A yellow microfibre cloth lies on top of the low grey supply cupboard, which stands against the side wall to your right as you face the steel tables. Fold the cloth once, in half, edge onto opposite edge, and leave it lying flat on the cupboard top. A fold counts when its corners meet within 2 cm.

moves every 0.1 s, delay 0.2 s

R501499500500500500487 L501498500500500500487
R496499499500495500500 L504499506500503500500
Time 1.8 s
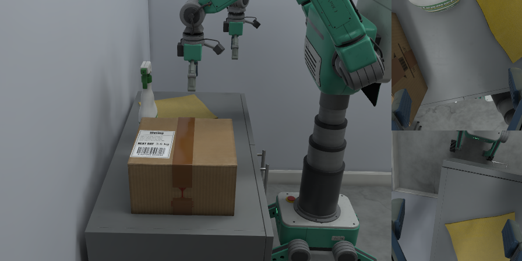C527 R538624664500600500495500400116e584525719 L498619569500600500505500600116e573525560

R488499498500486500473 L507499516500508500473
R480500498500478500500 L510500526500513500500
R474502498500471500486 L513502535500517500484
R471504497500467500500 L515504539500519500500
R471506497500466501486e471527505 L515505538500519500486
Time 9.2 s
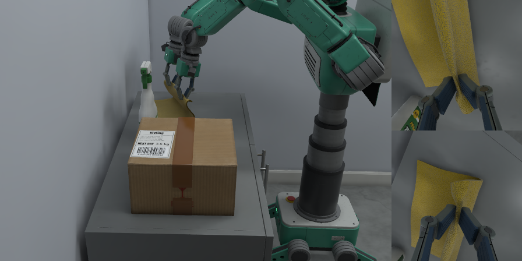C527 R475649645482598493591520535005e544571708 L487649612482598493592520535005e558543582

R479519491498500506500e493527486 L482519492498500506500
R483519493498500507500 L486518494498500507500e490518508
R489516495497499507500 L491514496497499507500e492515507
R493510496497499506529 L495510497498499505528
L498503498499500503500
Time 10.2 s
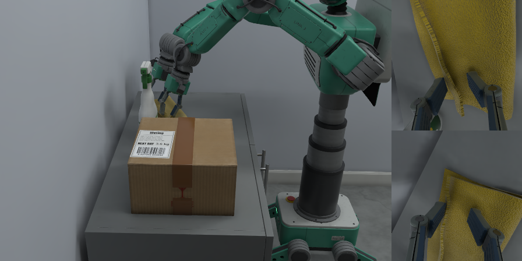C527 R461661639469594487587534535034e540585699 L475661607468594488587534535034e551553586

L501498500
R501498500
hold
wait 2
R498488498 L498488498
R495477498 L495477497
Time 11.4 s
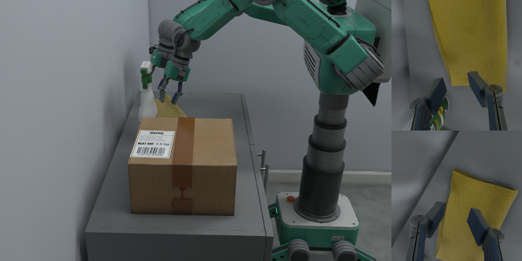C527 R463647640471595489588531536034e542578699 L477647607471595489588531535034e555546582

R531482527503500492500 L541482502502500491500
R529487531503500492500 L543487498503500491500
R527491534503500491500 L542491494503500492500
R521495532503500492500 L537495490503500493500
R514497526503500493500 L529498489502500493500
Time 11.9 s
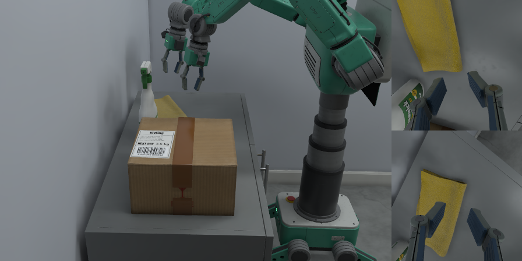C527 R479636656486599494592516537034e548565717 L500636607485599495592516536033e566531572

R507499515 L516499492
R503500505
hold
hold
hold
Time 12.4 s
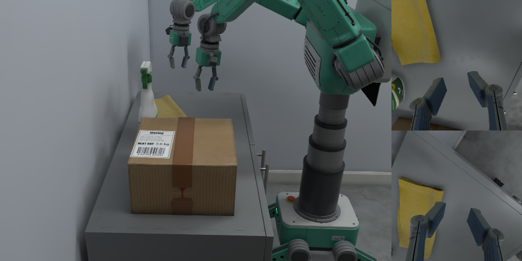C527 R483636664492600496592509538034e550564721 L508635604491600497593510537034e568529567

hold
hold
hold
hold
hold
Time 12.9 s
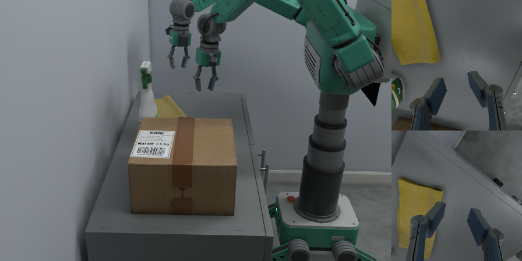C527 R483636664492600497592509538034e550564721 L508636604491600497593509537034e568529567

hold
hold
hold
hold
hold
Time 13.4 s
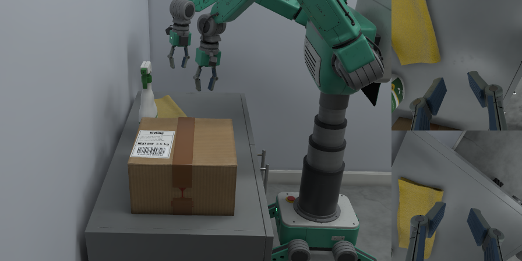C527 R483636664492600497592509537034e550564721 L508636604491600497593509537034e568529567

done
